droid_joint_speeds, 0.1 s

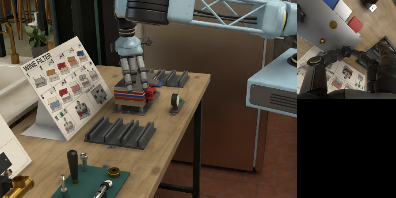R joints -51 78 -79 102 80 77 166, 732 43 136, 0 0 -100, -83 56 0, 28, tips 0 -27 175, 30 96 176, 0 25 177, -30 99 175. Torso joints 630. Camera -209 1205 684, 54 -74 -39, -81 -58 -2

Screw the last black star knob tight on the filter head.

[0.00, 0.00, 0.00, 0.00, 0.00, 0.00, 0.00, 0.82, 0.000, -0.146, 0.050, 0.000, 0.000, 0.000, 0.000, 0.218, 0.091, 0.000, 0.000, 0.000, 0.000]
